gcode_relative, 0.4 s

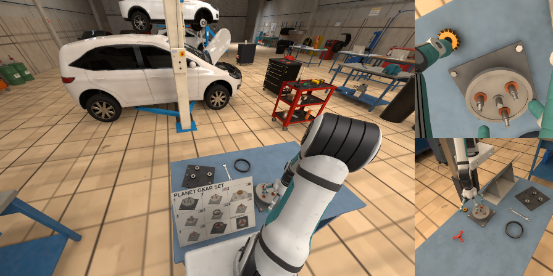R 329 -316 118, 0 0 -100, 97 23 0, 128, tips 0 -71 147, 112 -36 130, 43 59 147, -43 59 147, -113 -37 129. Base. Camera 25 165 883, 76 -18 -63, -23 -97 0

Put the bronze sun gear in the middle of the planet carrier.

G91 G1 X-17.2 Y-11.7 Z-5.3 A0.2 B-0.1 C-4.0 S100.7
M100 (thumb) 0.0 7.8 0.0
M100 (middle) -8.5 -11.0 -0.1
M100 (ring) 8.3 -11.5 -0.1
